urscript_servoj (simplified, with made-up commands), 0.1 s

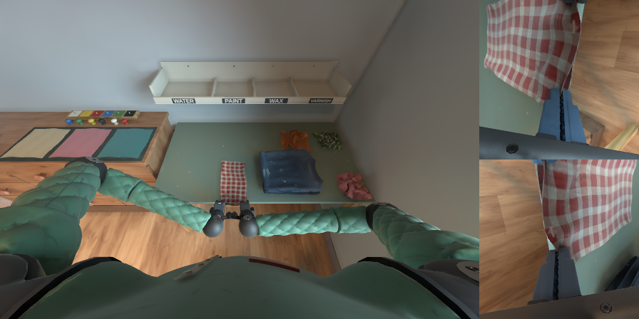R joints 33 36 -97 118 -20 -79 3, 479 -18 774, 73 10 -67, 66 9 74, 2. L joints 56 37 -125 121 -16 -81 25, 481 92 774, 74 -10 -66, -66 9 -75, 2. Torso joints 869. Base. Head 0 52. Camera 136 1 1621, 61 0 -79, 0 -100 0
right: servoj([0.5722, 0.6212, -1.6958, 2.0663, -0.3527, -1.3800, 0.0474])
right: rq_move(250)
left: servoj([0.9816, 0.6377, -2.1876, 2.1113, -0.2839, -1.4117, 0.4291])
left: rq_move(250)
set_torso([0.869])
set_base([0.000, 0.000, 0.0000])
set_head([0.0005, 0.9057])

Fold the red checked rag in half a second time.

right: servoj([0.5746, 0.6214, -1.6934, 2.0677, -0.3451, -1.3800, 0.0443])
right: rq_move(251)
left: servoj([0.9851, 0.6405, -2.1855, 2.1164, -0.2725, -1.4073, 0.4254])
left: rq_move(249)
set_base([0.000, 0.000, -0.0003])
